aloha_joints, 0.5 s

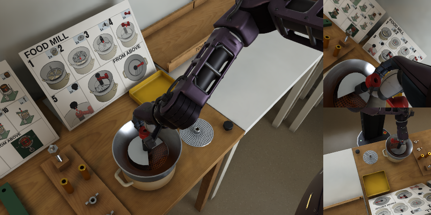R joints 76 26 -116 110 27 -75 111, 464 -42 207, 0 0 -100, 99 -10 0, 21, tips 13 23 104, 20 58 105, 5 55 105, -9 36 47, -18 36 42. Torso joints 916. Base. Camera 189 223 804, 39 -47 -79, -77 -64 0
[1.329, 0.458, -2.028, 1.914, 0.474, -1.306, 1.945, 0.26, 0.013, 0.023, 0.104, 0.020, 0.058, 0.105, 0.005, 0.055, 0.105, -0.009, 0.036, 0.047, -0.018, 0.036, 0.042, 0.916, 0.000, 0.000, 0.000]

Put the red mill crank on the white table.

[1.415, 0.464, -2.051, 1.975, 0.537, -1.321, 1.965, 0.08, 0.015, 0.038, 0.100, 0.018, 0.047, 0.102, 0.005, 0.050, 0.103, -0.009, 0.036, 0.047, -0.018, 0.035, 0.043, 0.916, 0.000, 0.000, 0.000]
